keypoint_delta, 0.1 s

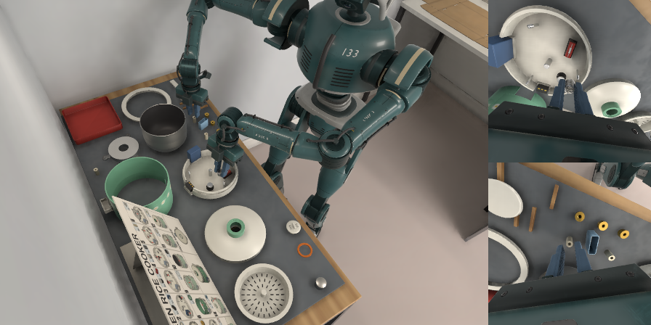R -147 988 990, 0 100 0, 91 0 -42, 21. L -31 948 687, -13 98 -16, 76 -1 -65, 18. Base. Camera 1046, 4 79 61, 100 -5 0

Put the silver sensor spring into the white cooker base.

R500500500499499499499499499 L469506531485500514513500490 B500500500
